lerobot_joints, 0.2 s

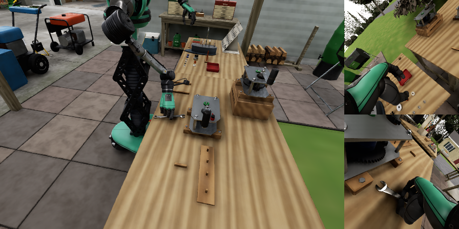R joints -1 82 -51 107 25 -70 140, 244 -508 847, 0 0 -100, 5 -100 0, 2, tips 18 35 105, 18 59 108, 7 45 63, -11 43 56, -22 42 51. L joints -4 147 -11 135 -41 7 171, 381 252 1173, 0 0 -100, -91 42 0, 36, tips 15 -22 124, 24 -72 125, 7 -73 125, -10 -40 66, -21 -39 60. Torso joints 425. Base. Camera 206 -1237 1447, 5 78 -62, 100 -2 5
{"right_j1.pos": -1.4, "right_j2.pos": 81.8, "right_j3.pos": -50.9, "right_j4.pos": 107.1, "right_j5.pos": 25.2, "right_j6.pos": -69.9, "right_j7.pos": 140.1, "right_grip.pos": 2, "right_thumb_x.pos": 18.1, "right_thumb_y.pos": 35.3, "right_thumb_z.pos": 105.1, "right_index_x.pos": 18.2, "right_index_y.pos": 59.2, "right_index_z.pos": 107.8, "right_middle_x.pos": 6.7, "right_middle_y.pos": 45.0, "right_middle_z.pos": 62.9, "right_ring_x.pos": -10.5, "right_ring_y.pos": 43.1, "right_ring_z.pos": 56.1, "right_little_x.pos": -22.1, "right_little_y.pos": 42.1, "right_little_z.pos": 51.0, "left_j1.pos": -4.3, "left_j2.pos": 146.7, "left_j3.pos": -10.7, "left_j4.pos": 134.9, "left_j5.pos": -40.6, "left_j6.pos": 7.1, "left_j7.pos": 170.9, "left_grip.pos": 37, "left_thumb_x.pos": 14.6, "left_thumb_y.pos": -21.6, "left_thumb_z.pos": 124.3, "left_index_x.pos": 23.6, "left_index_y.pos": -71.8, "left_index_z.pos": 125.4, "left_middle_x.pos": 6.6, "left_middle_y.pos": -72.7, "left_middle_z.pos": 125.2, "left_ring_x.pos": -9.9, "left_ring_y.pos": -40.3, "left_ring_z.pos": 66.1, "left_little_x.pos": -21.5, "left_little_y.pos": -38.9, "left_little_z.pos": 59.9, "t1.pos": 424.7, "forward.pos": 0.0, "left.pos": 0.0, "turn_left.pos": 0.0}

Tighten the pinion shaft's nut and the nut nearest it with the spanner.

{"right_j1.pos": -1.4, "right_j2.pos": 81.8, "right_j3.pos": -50.9, "right_j4.pos": 107.1, "right_j5.pos": 25.3, "right_j6.pos": -69.9, "right_j7.pos": 140.1, "right_grip.pos": 0, "right_thumb_x.pos": 18.1, "right_thumb_y.pos": 36.3, "right_thumb_z.pos": 105.1, "right_index_x.pos": 18.2, "right_index_y.pos": 58.2, "right_index_z.pos": 107.8, "right_middle_x.pos": 6.7, "right_middle_y.pos": 45.1, "right_middle_z.pos": 62.9, "right_ring_x.pos": -10.8, "right_ring_y.pos": 43.4, "right_ring_z.pos": 56.0, "right_little_x.pos": -21.5, "right_little_y.pos": 41.7, "right_little_z.pos": 50.9, "left_j1.pos": -4.4, "left_j2.pos": 146.7, "left_j3.pos": -10.7, "left_j4.pos": 134.9, "left_j5.pos": -40.5, "left_j6.pos": 7.1, "left_j7.pos": 171.0, "left_grip.pos": 37, "left_thumb_x.pos": 14.7, "left_thumb_y.pos": -21.7, "left_thumb_z.pos": 123.9, "left_index_x.pos": 24.1, "left_index_y.pos": -71.0, "left_index_z.pos": 125.2, "left_middle_x.pos": 6.3, "left_middle_y.pos": -73.4, "left_middle_z.pos": 124.8, "left_ring_x.pos": -9.9, "left_ring_y.pos": -40.4, "left_ring_z.pos": 65.8, "left_little_x.pos": -21.3, "left_little_y.pos": -38.9, "left_little_z.pos": 59.9, "t1.pos": 424.7, "forward.pos": 0.0, "left.pos": 0.0, "turn_left.pos": 0.0}
